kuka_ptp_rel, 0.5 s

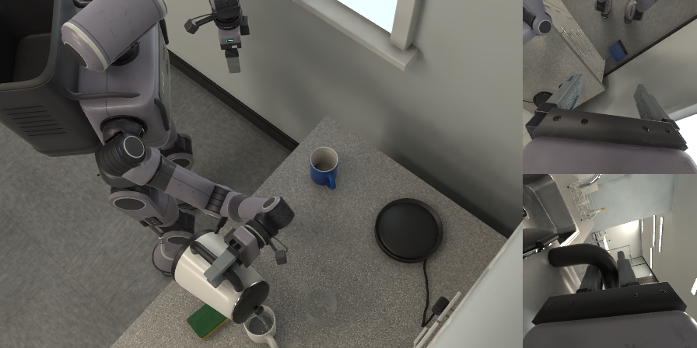R joints 44 11 28 98 67 93 -46, 261 -589 309, -74 -67 0, -5 5 100, 28. L joints 131 1 -85 72 -51 106 -101, 341 -33 373, 0 0 -100, 0 100 0, 94. Torso joints 425. Camera 423 -1045 1756, -2 43 -90, 100 -7 -6

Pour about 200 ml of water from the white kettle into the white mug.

R: PTP_REL {A1 0.83, A2 0.26, A3 0.21, A4 -1.32, A5 -0.10, A6 -0.23, A7 -1.26}
R: GRIP(0.2)
